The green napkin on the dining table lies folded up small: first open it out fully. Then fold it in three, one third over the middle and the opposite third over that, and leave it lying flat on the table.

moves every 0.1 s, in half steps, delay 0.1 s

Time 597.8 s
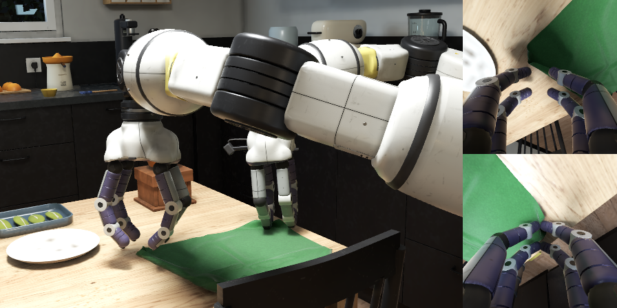C512 R528610586510600498522500598000t529489735i529513735m471510735r471491736e626521638 L453600535498599490598500478040t530533734i529467734m471467734r471532735e511516440

hold
hold
hold
hold
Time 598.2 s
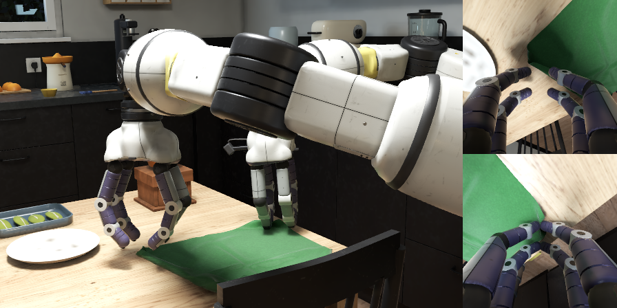C512 R528610586510600498522500598000t529489735i529513735m471510735r471491736e626521638 L453600536498599490598500478040t530533734i529467734m471467734r471532735e511516440

hold
hold
hold
hold
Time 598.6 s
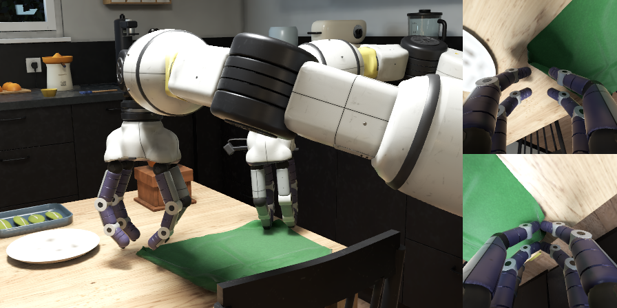C512 R528610586510600498522500598000t529489735i529513735m471510735r471491736e626521638 L453600536498599490598500478040t530533734i529467734m471467734r471532735e511516440

hold
hold
hold
hold
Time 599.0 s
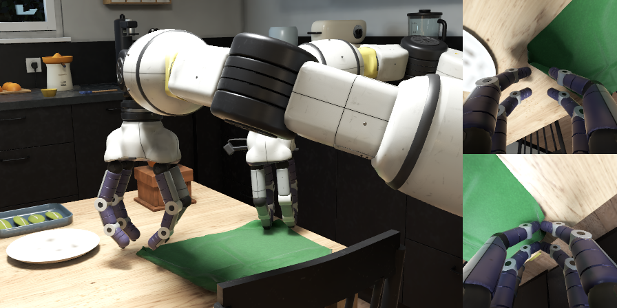C512 R528610586510600498522500598000t529489735i529513735m471510735r471491736e626521638 L453600536498599490598500478040t530533734i529467734m471467734r471532735e511516440

hold
hold
hold
hold
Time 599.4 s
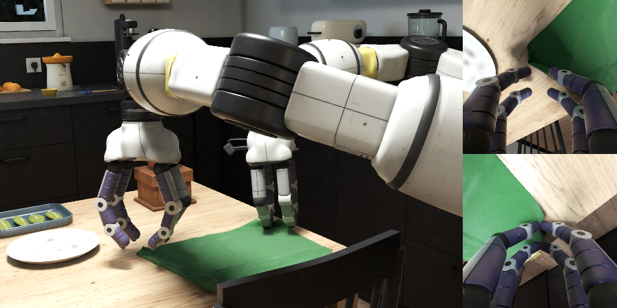C512 R528610586510600498522500598000t529489735i529513735m471510735r471491736e626521638 L453600536498599490598500478040t530533734i529467734m471467734r471532735e511516440

hold
hold
hold
hold
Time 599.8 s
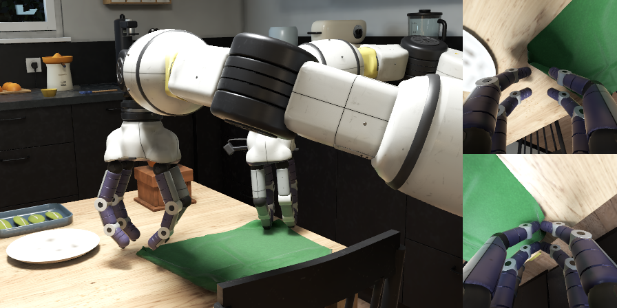C512 R528610586510600498522500598000t529489735i529513735m471510735r471491736e626521638 L453600536498599490598500478040t530533734i529467734m471467734r471532735e511516440

hold
hold
hold
hold
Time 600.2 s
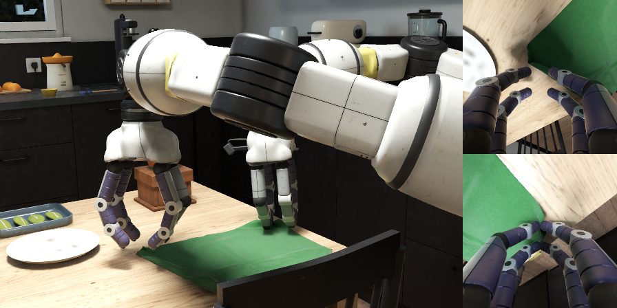C512 R528610586510600498522500598000t529489735i529513735m471510735r471491736e626521638 L453600536498599490598500478040t530533734i529467734m471467734r471532735e511516440

hold
L506500522508500498500
L514500543514500496500t500495499i500508498m500508498r500492498
L518506552519500496500t500496500i500504500m500504500r500496500
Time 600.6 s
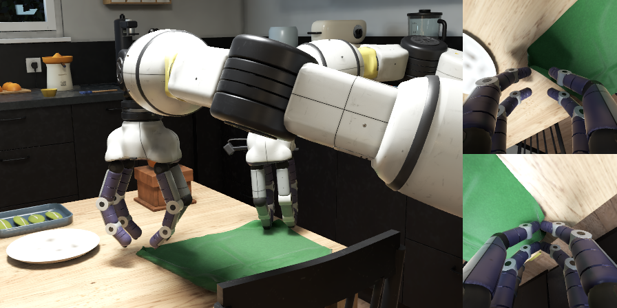C512 R528610586510600498522500598000t529489735i529513735m471510735r471491736e626521638 L454600539499600494598500478040t530533734i529467734m471467734r471532734e511516440

L519512559521500496500t500495499i500508498m500508498r500491498
L517520555520500495500t500487496i500518494m500518494r500481494
L514528546517500497500t500498499i500504499m500504499r500496499
L509532534511500498500t500504502i500494503m500494503r500507503
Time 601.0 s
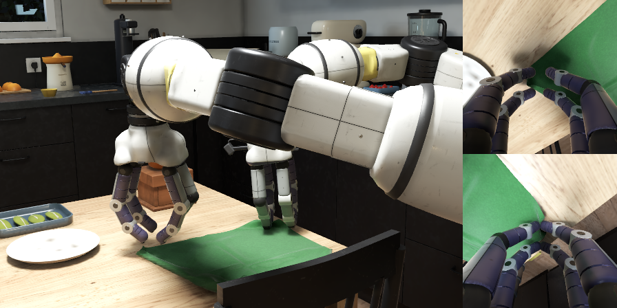C512 R528610586510600498522500598000t529489735i529513735m471510735r471491736e626521638 L458603552502600506598500478015t530522732i529482730m471482730r471517731e510520441

L506534522506500499500
L505532511r500508502
L502524503e499502494
L500512500e499498494
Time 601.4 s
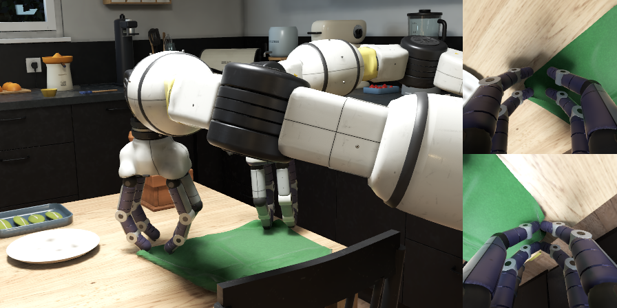C512 R528610586510600498522500598000t529489735i529513735m471510735r471491736e626521638 L460610556503600510598500478031t530529735i529472735m471472734r471528735e509524442

hold
hold
Lm500498501
L500506500r500501501
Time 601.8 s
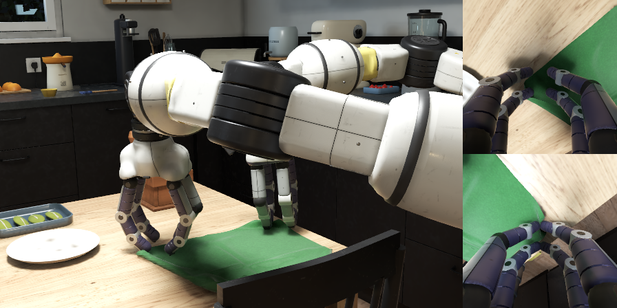C512 R528610586510600498522500598000t529489735i529513735m471510735r471491736e626521638 L460610556502599510598500478032t530529735i529472735m471472734r471528734e509524441

Lt500495500i500505500m500504501r500496501
L503506501m500504500
L504506500t500495500i500506500m500505500r500495500
L506506499t500495500i500506500m500506500r500494500
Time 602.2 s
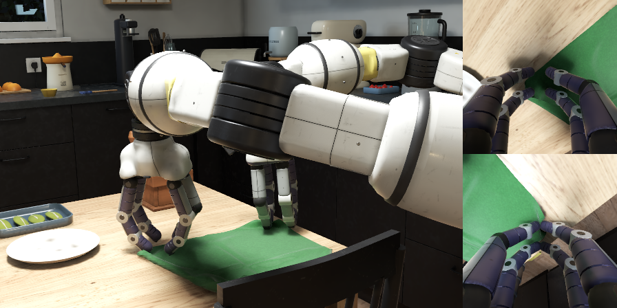C512 R528610586510600498522500598000t529489735i529513735m471510735r471491736e626521638 L460610556502600510598500478023t530525735i529476735m471475735r471526735e509523441

L506506499t500495500i500505500r500495500
L506506499t500495500i500506500m500505500r500495500
L506506499t500495500i500506500m500505500r500495500
L506506499t500495500i500506500m500505500r500495500
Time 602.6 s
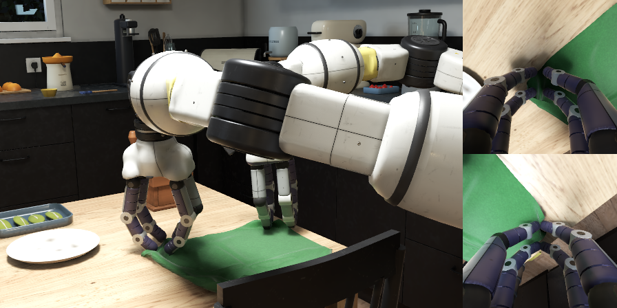C512 R528610586510600498522500598000t529489735i529513735m471510735r471491736e626521638 L461610555502600510598500478011t530519735i529482735m471481734r471520734e509523440

L504504500t500495500i500506500m500505500r500495500
L504504500t500495500i500506500m500505500r500495500
L506504499t500495500i500506500m500504500r500495500
L506504499t500495500i500506499m500504500r500496500
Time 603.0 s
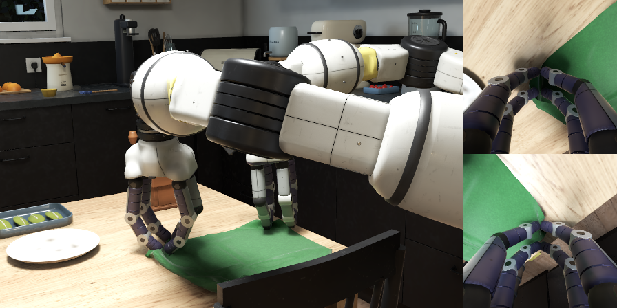C512 R528610586510600498522500598000t529489735i529513735m471510735r471491736e626521638 L463610555502600510598500478000t530513735i529488735m471487734r471515734e508523439

L503504498t500493499i500507499m500504500r500496500
Lt500498498i500503498m500505500r500495500
Lt500498498m500500499
Lt500490496i500514494m500509496r500491496
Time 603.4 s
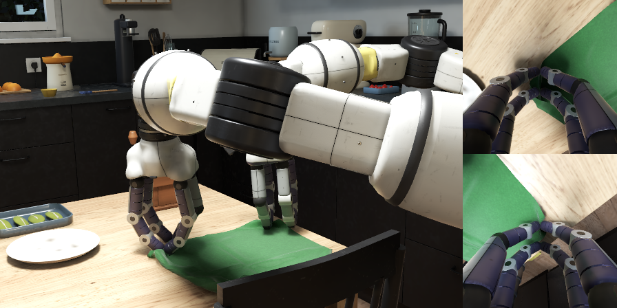C512 R528610586510600498522500598000t529489735i529513735m471510735r471491736e626521638 L463610555502599510598500478000t530513736i529488736m471488735r471513735e508523438

Lt500481493i500525489m500521490r500479490
L500506500t500474488i500536482m500533483r500469483
Lt500474487i500537481m500534483
Lr500469483
